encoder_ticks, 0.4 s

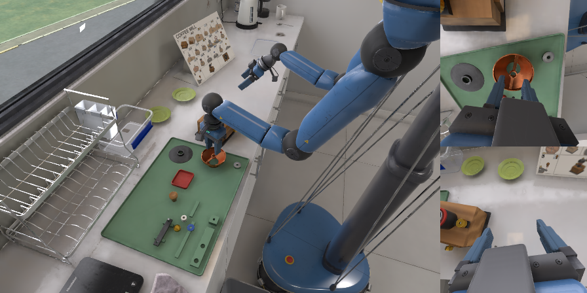R joints 6 8 95 19 -67 -29, 621 -205 1002, 61 23 -75, 36 -93 0, 94. L joints 0 14 88 0 -101 -99, 520 212 945, 0 -1 -100, -99 17 0, 37. Torso joints 822. Base. Camera 91 845 1737, 37 -59 -71, -84 -54 1
2117,2141,3133,2264,1288,1722,94,2044,2203,3045,2052,895,919,37,822,0,0,2048

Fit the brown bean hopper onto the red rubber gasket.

2116,2141,3133,2263,1288,1722,94,2045,2202,3006,2052,935,917,40,822,0,0,2048
